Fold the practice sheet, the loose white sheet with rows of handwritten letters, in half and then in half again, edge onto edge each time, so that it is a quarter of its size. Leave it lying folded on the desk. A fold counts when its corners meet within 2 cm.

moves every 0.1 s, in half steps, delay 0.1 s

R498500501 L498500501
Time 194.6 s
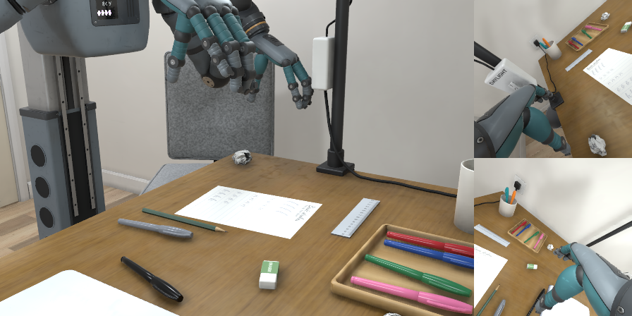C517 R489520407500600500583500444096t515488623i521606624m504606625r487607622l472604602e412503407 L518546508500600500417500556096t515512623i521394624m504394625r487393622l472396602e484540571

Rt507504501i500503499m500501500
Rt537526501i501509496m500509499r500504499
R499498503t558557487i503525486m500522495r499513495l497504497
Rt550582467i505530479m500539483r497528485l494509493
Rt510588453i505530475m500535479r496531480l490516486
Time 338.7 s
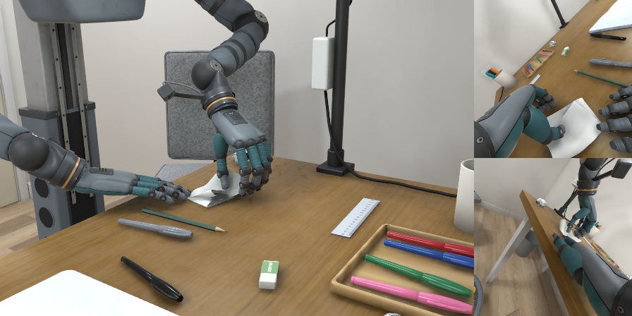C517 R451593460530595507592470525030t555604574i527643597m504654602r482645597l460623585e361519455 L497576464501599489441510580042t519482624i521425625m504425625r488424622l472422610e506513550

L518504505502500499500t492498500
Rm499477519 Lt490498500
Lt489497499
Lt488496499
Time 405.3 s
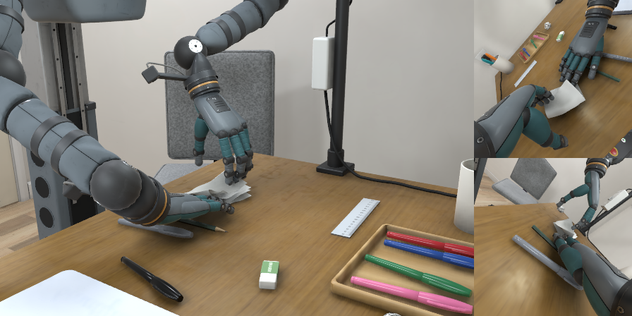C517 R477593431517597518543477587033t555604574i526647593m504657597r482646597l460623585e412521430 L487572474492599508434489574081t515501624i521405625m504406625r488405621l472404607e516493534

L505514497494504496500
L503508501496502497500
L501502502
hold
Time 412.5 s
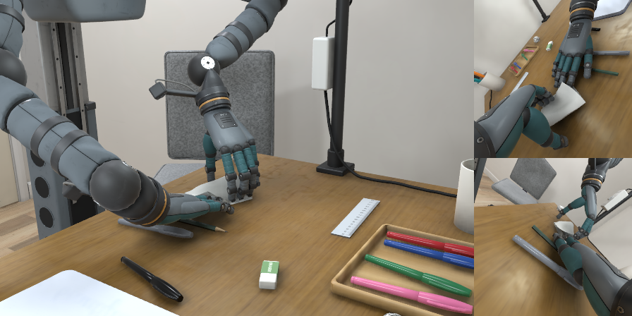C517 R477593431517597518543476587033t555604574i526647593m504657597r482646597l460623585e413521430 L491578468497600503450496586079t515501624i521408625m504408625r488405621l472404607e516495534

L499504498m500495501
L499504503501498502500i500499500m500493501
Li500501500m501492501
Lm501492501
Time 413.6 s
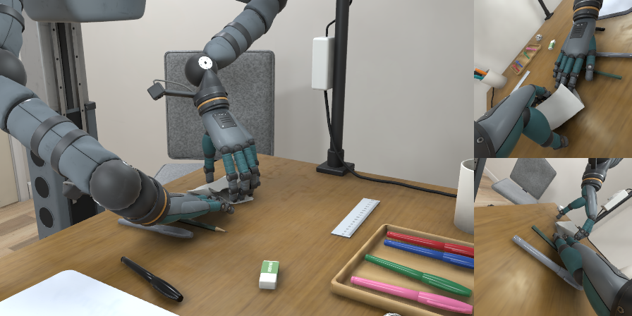C517 R477592431517597517543477587032t555604574i527646593m503657598r482646597l460623585e412521430 L491578468497600503447496585081t515501624i521405625m504405625r488405621l472404607e515495533

R490484487
R489492481
R490494478 L499504503m500498500
R499498503 Lm500499500
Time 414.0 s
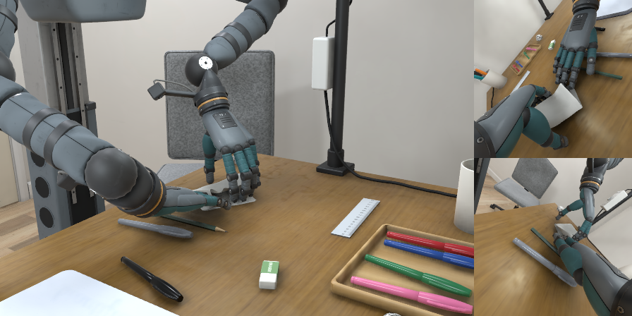C517 R475589428515598515543479588030t555604574i527644597m504654602r482645598l460623585e409520428 L491577468497600503447496585083t515501624i521406625m504401625r488405621l472404607e515495533

Lm499500500
Lm499500501
Lm499501501
R499500503 Lm500502501
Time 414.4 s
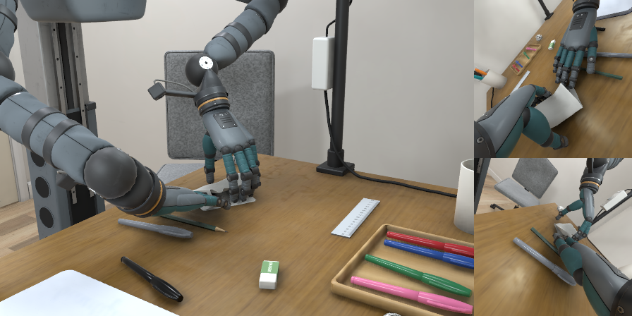C517 R475589428515598515543480588030t555604574i527644597m504654602r482645598l460623585e409520428 L491577467497600503447496585082t515501624i521406625m504402625r488405621l472404607e515495533

hold
Lm500503500
R496498495
R491496486 Lm500503500
R489492481 Lm500503500
R489490481 L495506504
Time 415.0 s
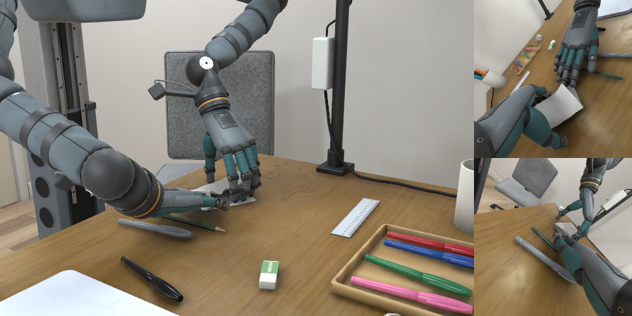C517 R474589427515598515543480588030t555604574i527644597m504654602r482645598l460623585e409519427 L491578467497600503447496585082t515501624i521406625m504404625r488405621l472404607e515495533

R488486479 Lm500503501
R487480482 Lm500503501
R490476489 Lm500504501
R497474499502500499500 L496506506
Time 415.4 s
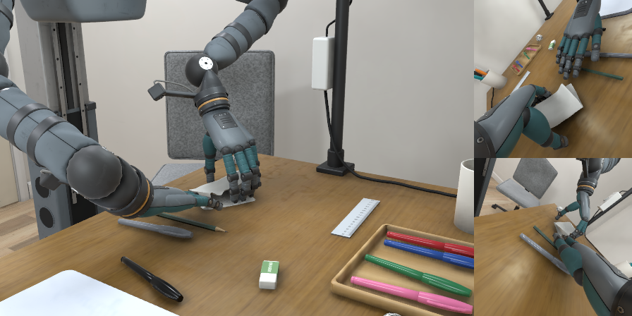C517 R472586422515598515543480588030t555604574i527644597m504654602r482645598l460623585e408518425 L491578467498600503447496585081t515501624i521406625m504404625r488405621l472404607e515495533

R503474505
R505476511502500499500
R503484512
Lm500504501
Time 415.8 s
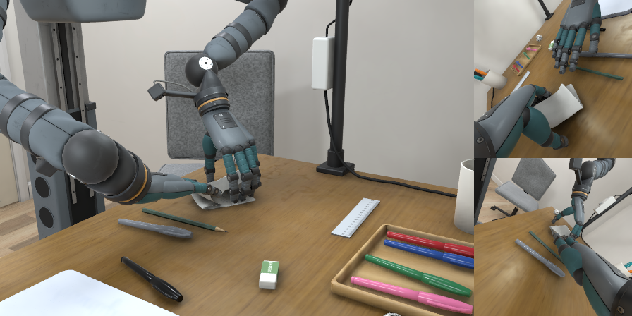C517 R472581422516597516543479588030t555604574i527644597m504654602r482645598l460623585e405517424 L491578467498600503447497585081t515501624i521406625m504405625r488405621l472404607e515495533

hold
hold
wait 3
R501498502
hold
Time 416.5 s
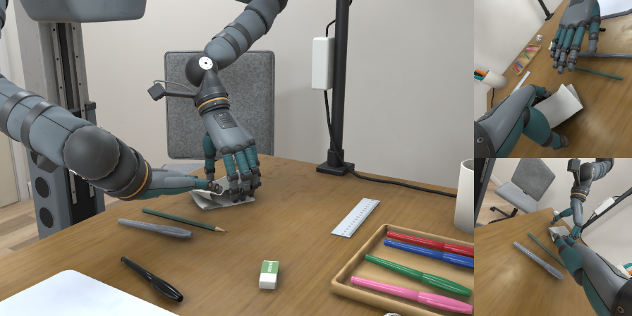C517 R472580423516597517543478588030t555604574i527644597m504654602r482645598l460623585e405516424 L491578467498600502447497585081t515501624i521406625m504406625r488405621l472404607e515495533

R501500502
Lm501503500
hold
R501498506
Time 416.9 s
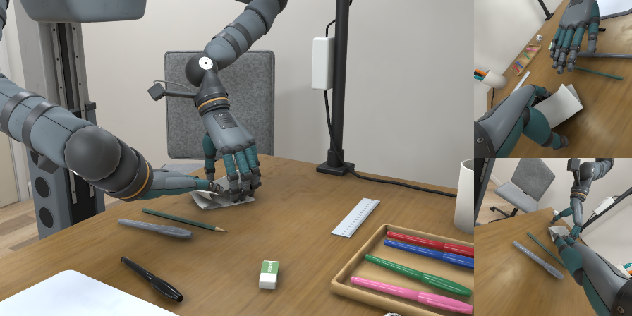C517 R472580423516597517543478588030t555604574i527644597m504654602r482645598l460623585e405516424 L491578467498600502447497585080t515501624i521406625m504406625r488405621l472404607e515495533

R502498514500498500500
R505498524498496501500
R509498529
R513502527498496501500 Lm500502501
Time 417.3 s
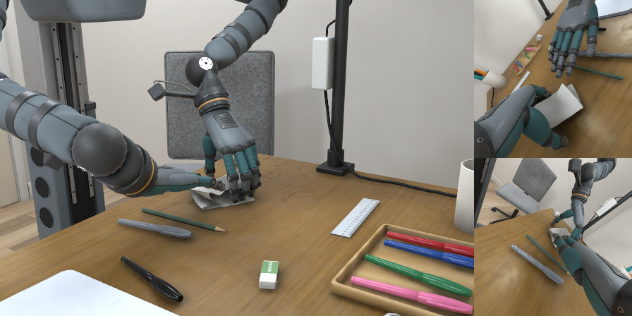C517 R473580426515597516541479589030t555604574i527644597m504654602r482645598l460623585e405517424 L491578467498600503447497585080t515501624i521406625m504406625r488405621l472404607e515495533

R515504528
R516506530500496500500
R513510527 Lm499501501
R510514522
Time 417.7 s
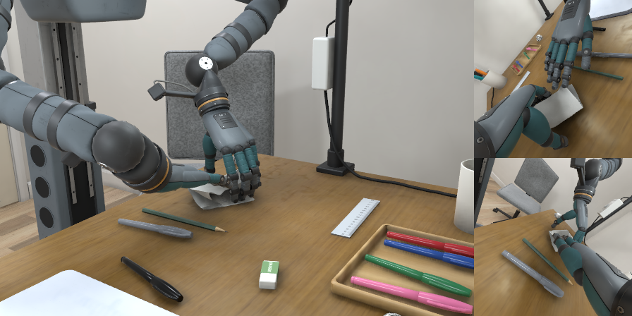C517 R476581431515598516539479590030t555604574i527644597m504654602r482645598l460623585e407518426 L491578467498600503447497585080t515501624i521406625m504406625r488405621l472404607e515495533

R506518513
R501520506
R496514502499502498500 L498506505
R492508502497506499500
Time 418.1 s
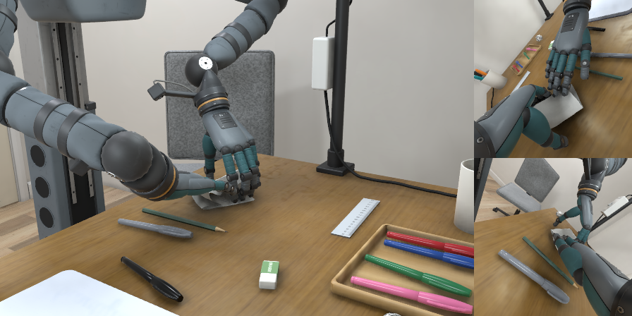C517 R478586434515598516539479590030t555604574i527644597m504654602r482645598l460623585e409520428 L491578467498600502447497585080t515501624i521406625m504406625r488405621l472404607e515495533

R491506500498508501500
R492506502500508500500 L498506505503500501500m500500501
R492508502500508500500
R492508502500506500500
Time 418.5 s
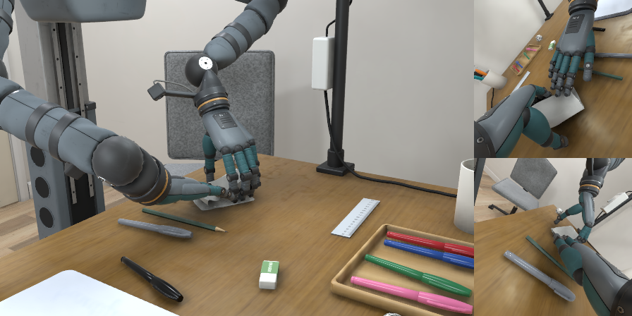C517 R476587434516598515544480587030t555604574i527644597m504654602r482645598l460623585e406520428 L491578467498600503447497585080t515501624i521406625m504406625r488405621l472404607e515495533

R491510500500506500500
R491510500500506500500 Lm500499500
R496506500500504500500
hold
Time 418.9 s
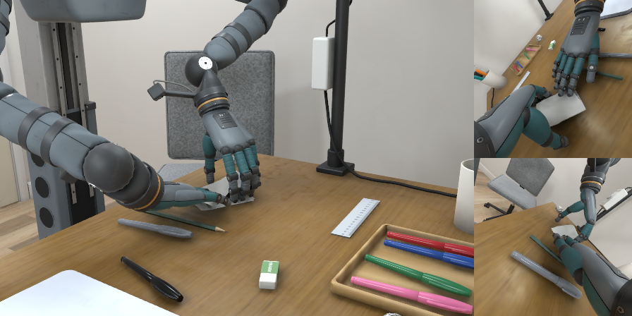C517 R475589433516598515548479585030t555604574i527644596m504654602r482645598l460623585e404521429 L491578467498600503447497585080t515501624i521406625m504406625r488405621l472404607e515495533

hold
hold
L498504505506500504500
L499502503510500507500
L501502502513500509500
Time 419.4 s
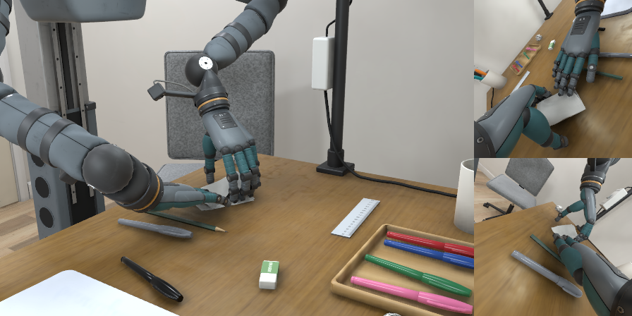C517 R475590433516598515548479585030t555604574i527644596m504654602r482645598l460623585e404521429 L491577467497600504447495585081t515501624i521405625m504406625r488405621l472404607e515495533

L500502500517500512500
L500502500519500511500m500499501
L501504502519500511500
L501504502519500513500
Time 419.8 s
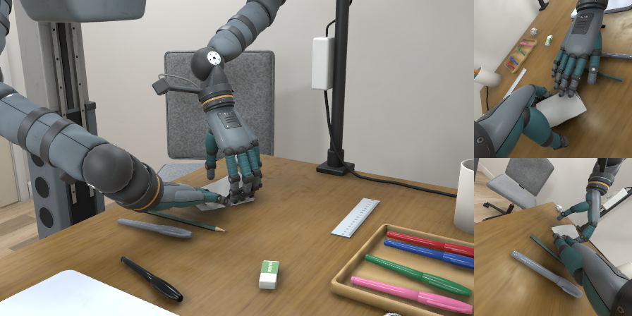C517 R475589433516598515548479585030t555604574i527644596m504654602r482645598l460623585e404521429 L491576467492599512448486584080t515501624i521406625m504406625r488405621l472404607e516491529

L501504502519500513500
L501506502519500511500i500499500m500497501
L499506503515500508500i500498500
hold
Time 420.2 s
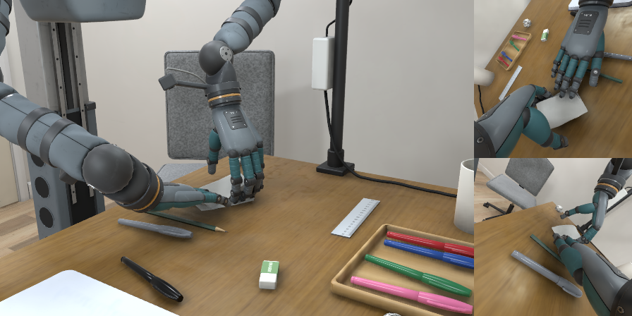C517 R475590433516598515548479585030t555604574i527644596m504654602r482645598l460623585e404521429 L492575466484596524449472581079t515501624i521407625m504408625r488405621l472404607e516487525

L496508506506500504500i500497500m500496501
L497508508m501495501
Li500496499m501495500
hold
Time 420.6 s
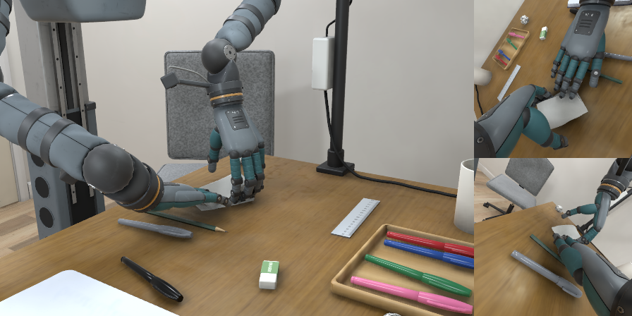C517 R475590433516598515548479585030t555604574i527644596m504654602r482645598l460623585e404521429 L492574465483595526450469581079t515501624i521407626m504407626r488405621l472404607e516487524

Li500496499m500494500
L496508506
R499502503 L498506505
R499506503 Li500496500m500494500
R499506503
R501504502 L498506505
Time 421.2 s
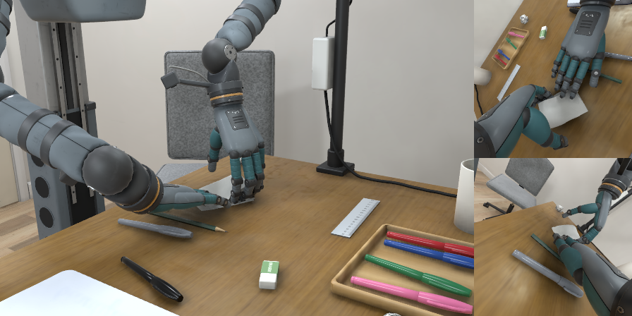C517 R475590433516598515548479585030t555604574i527644596m504654601r482645598l460623585e404521429 L492574466482595527450468580080t515501624i521406625m504406625r488405621l472404607e516487524

L498504505
hold
hold
R499500503
R496500502498504501500
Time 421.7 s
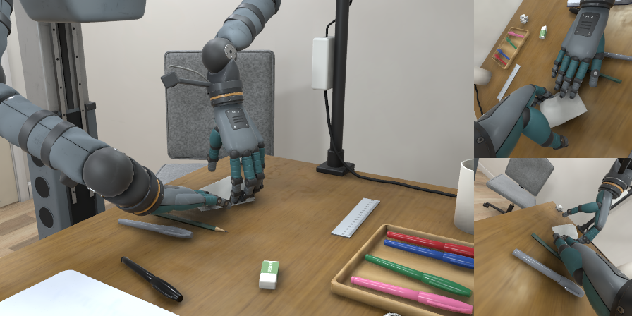C517 R475591433516598515548479585030t555604574i527644596m504654601r482645598l460623585e405521429 L492574466482595527450468580081t515501624i521405626m504405625r488405621l472404607e516486524

R493500503498506501500
R493502503498506501500 Li500498499
R492502502500506500500
R492502502500506500500 Lm500497500
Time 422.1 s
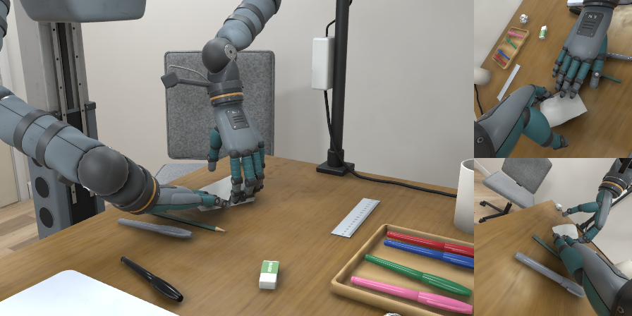C517 R474591433517598514551479583030t555604574i527644596m504654600r482645598l460623585e403522430 L492574466482595527450468580082t515501624i521405625m504405625r488405621l472404607e516486524

R493500503498506501500 Li500499500
R493500503498506501500
R492502502500506500500 Li500501501
R492502502500506500500 L497506504m500497501
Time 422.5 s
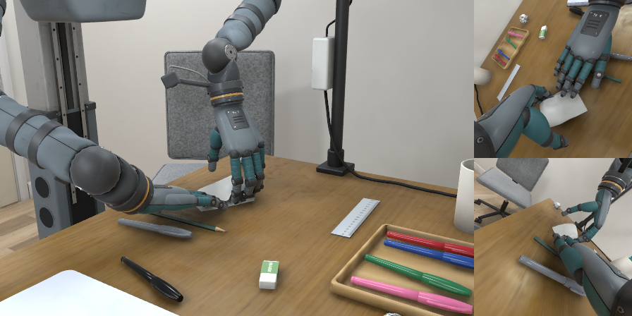C517 R473591434518598513555479581030t555604574i526644596m504655600r482645598l460623585e399522430 L492574466482595527450468580082t515501624i521404625m504405625r488405621l472404607e516486524

R494500501498506501500
R496500502 L498506505i500501500
hold
hold
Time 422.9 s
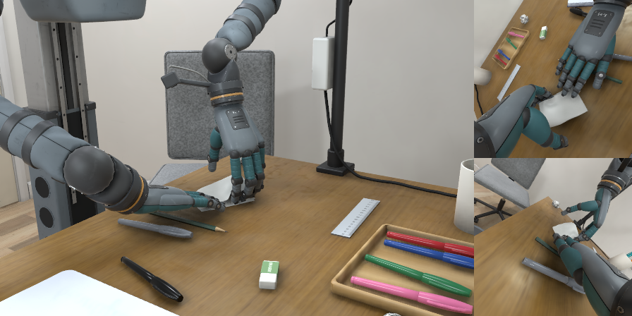C517 R471591434518598512558479579031t555604574i527644596m504655600r482645598l460623585e397522430 L492574465482595527450468580081t515501624i521405625m504406626r488405621l472404607e516486524

Lm500496500
R499504503
Li500501500
R498504501
R499506503
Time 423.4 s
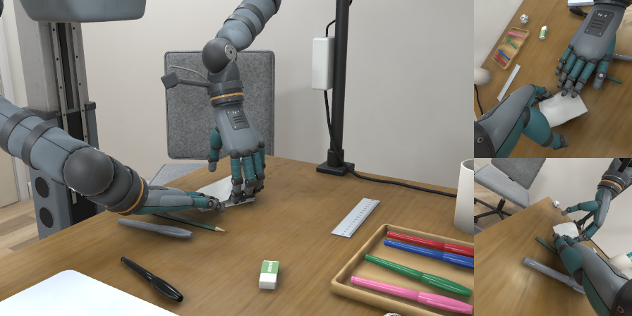C517 R471591434518597513558479579031t555604574i527645595m504655599r482645598l460623585e397522430 L492574465482595527450468580081t515501624i521405625m504406625r488405621l472404607e516486524

Lm500495500
R499504503
hold
R499506503
hold
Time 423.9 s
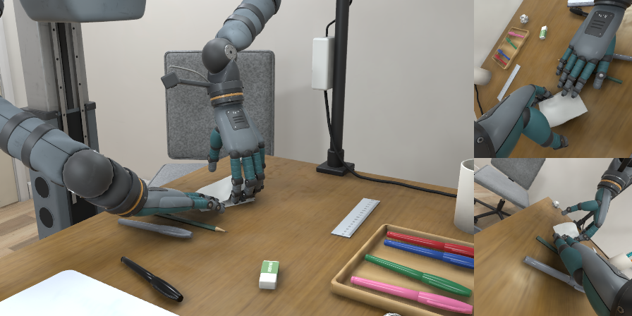C517 R471592434519597513558478579032t555604574i527645595m504656599r482645598l460623585e397522431 L492574465482595527450468580081t515501624i521405625m504406625r488405621l472404607e516486524

Li500502500
hold
hold
L498498505
R499506503 L499492503
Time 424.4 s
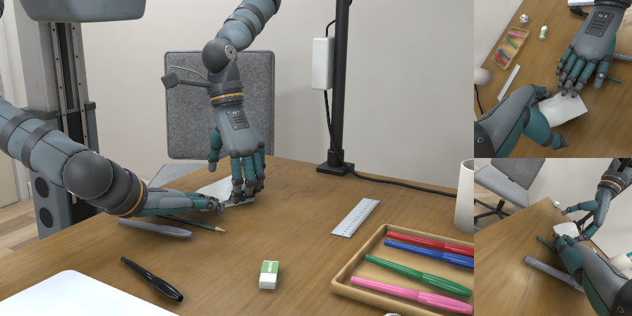C517 R471592434519597514557478579032t555604574i527645594m504656598r482645598l460623585e398522431 L492574465482595527450468580081t515501624i521405625m504406625r488405621l472404607e516486524

L505490496
L509494491500502500500i500499500m499500500
R499506503 L512494488496500497500m500503500
L514492487495500498500m500504500
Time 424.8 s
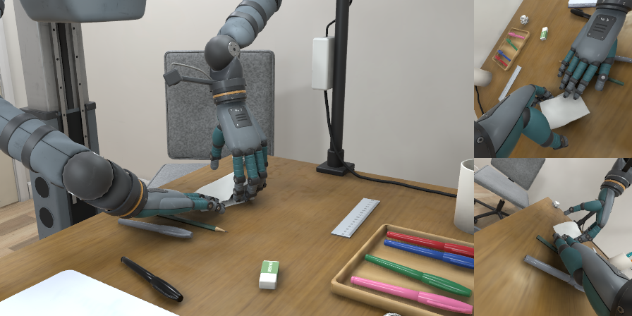C517 R471592434519597514557478579032t555604574i527646594m504656598r482645598l460623585e398522431 L493573464482594528450467580082t515501624i521406625m504402625r488405621l472404607e516485523

L514486487494500496500
R499506503 L511480490494500496500
L505478497494500496500
L504478503494500496500
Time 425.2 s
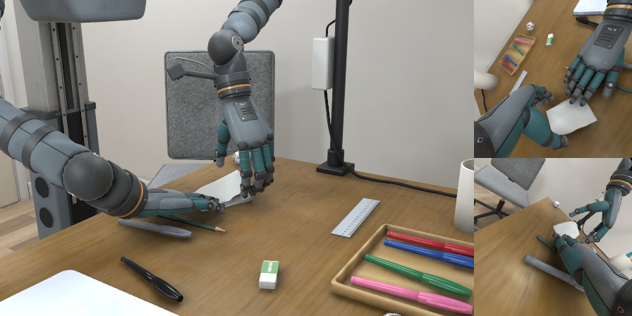C517 R472592434519597514557477579032t555604574i527646594m504657598r482645598l460623585e398522431 L496570461484596524449471581081t515501624i521406625m504405625r488405621l472404607e516484524

R499508503 L502478504494500496500
L499478503
L497486504497500499500
L499496503
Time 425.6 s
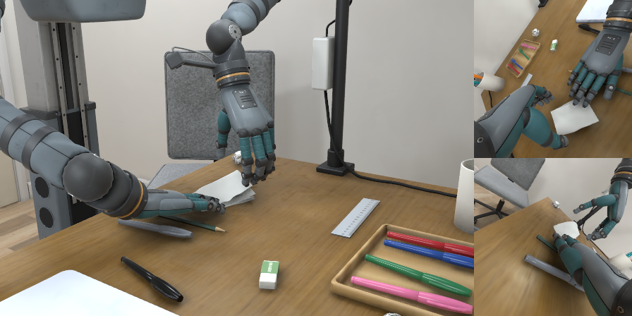C517 R472592434519597514557477579033t555604574i527646593m504657597r482645597l460623585e398522431 L497565461487597520449476583081t515501624i521406625m504405625r488405621l472404607e518482526

hold
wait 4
L500500504
hold
L499500503
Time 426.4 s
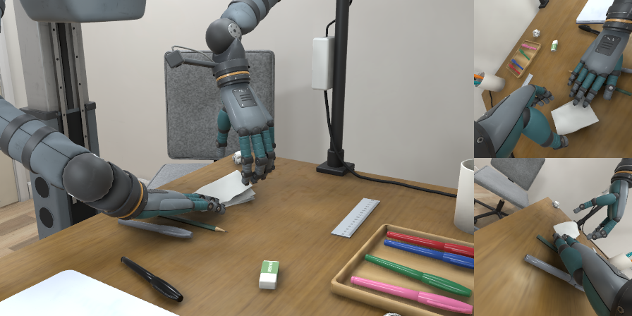C517 R472592434519597514557477579033t555604574i527646593m504657597r482645597l460623585e398522431 L497565461487597520449477583081t515501624i521406625m504405625r488405621l472404607e518482526

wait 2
L495496509499502498500e502492499
L492490515498502496500
L491490518496502495500
L489492519496504495500
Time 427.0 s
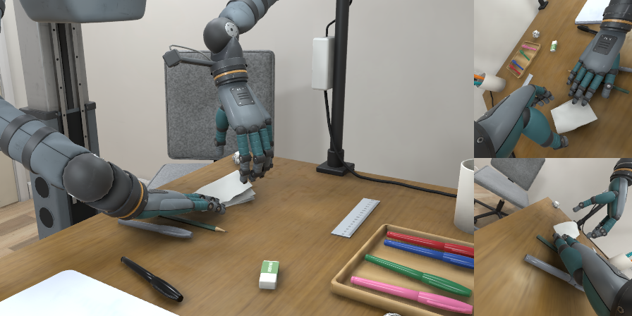C517 R472592434519597514557477579033t555604574i527646593m504657597r482645597l460623585e398522431 L496564462488597519449478583081t515501624i521406625m504405625r488405621l472404607e518481527

L486496522496504497500
L485496520496504495500
L484500523496504495500
L484500523496504495500
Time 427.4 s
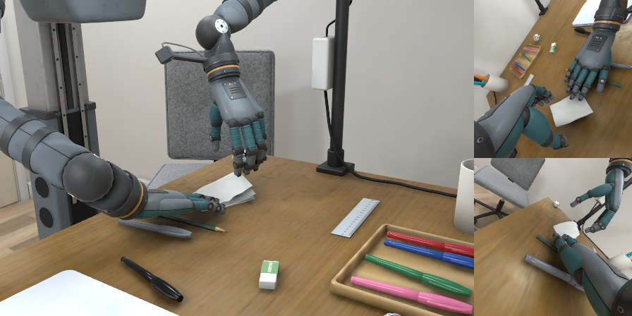C517 R472592434519597514557477579033t555604574i527646593m504657597r482645597l460623585e398522431 L493563466492598516451482585081t515501624i521406625m504405625r488405621l472404607e519481530

L483502526496504497500
L484504527496504497500
L483506526495506498500
L484506523495506498500e501506511
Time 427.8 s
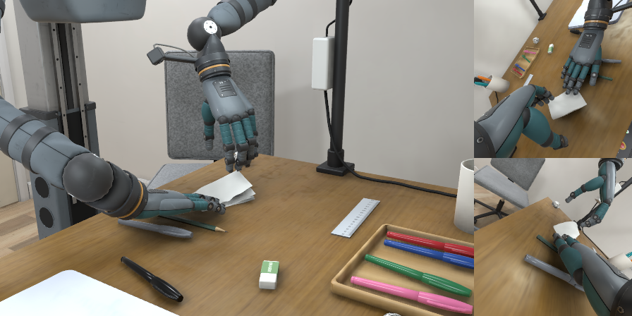C517 R472592434519597514557477579033t555604574i527646593m504657597r482645597l460623585e398522431 L490563470495599514453486587081t515501624i521406625m504405625r488405621l472404607e520483533

L485514520496504497500
L489522519
L495524513497502499500
L503524507
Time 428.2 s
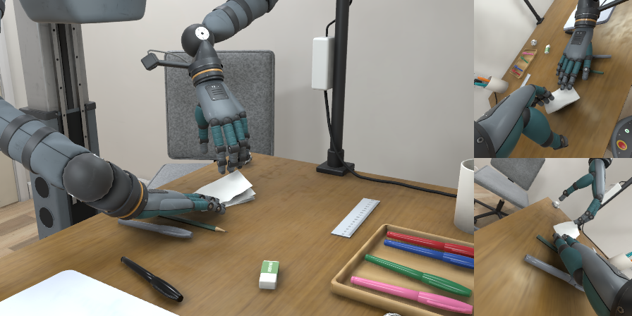C517 R472592434519597514557477579033t555604574i527646593m504657597r482645597l460623585e398523431 L487566475497599510456489589081t515501624i521406625m504405625r488405621l472404607e519486536

L505524506
L503524505
L503522505
L503522505
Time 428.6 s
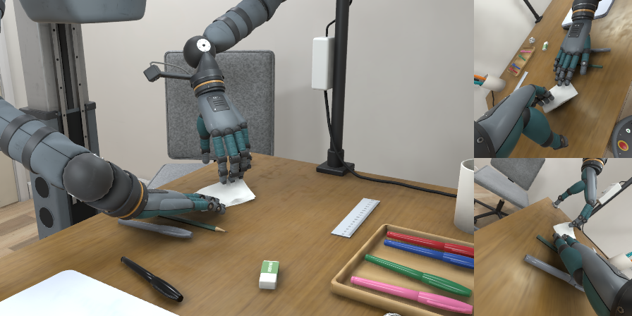C517 R472592434519597514557477579033t555604574i527646593m504657597r482645597l460623585e398523431 L487572476498600509456491589081t515501624i521406625m504405625r488405621l472404607e519490537

L503520505
L500518504
L500512504
hold
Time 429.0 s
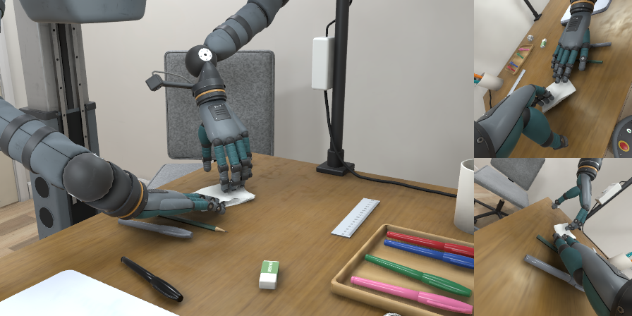C517 R472592434519597514557477579033t555604574i527646593m504657597r482645597l460623585e398523431 L488576477498600509456491590081t515501624i521406625m504406625r488405621l472404607e518492538

hold
L501502502
L502502499
L502502499
L502502499
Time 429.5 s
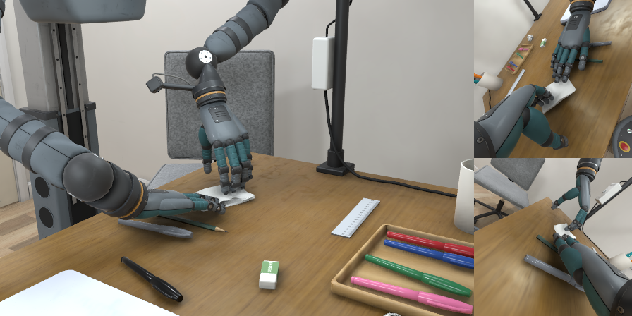C517 R472592434519597514557477579033t555604574i527646593m504657597r482645597l460623585e398523431 L488576477498600509456491590080t515501624i521406625m504406625r488405621l472404607e518493538

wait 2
Li500500501
hold
Lm500499500
hold
L501500502m500499500
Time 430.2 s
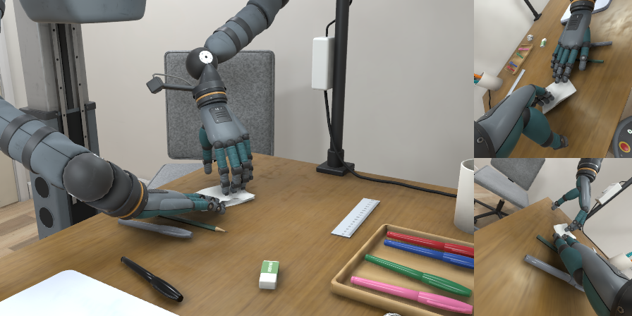C517 R472592434519597514557477579033t555604574i527646593m504657597r482645597l460623585e398523431 L488577476498600509456491590080t515501624i521406626m504406625r488405621l472404607e517493538

L501494502i500500499e501488493
L501488502
L501484502
L499482503
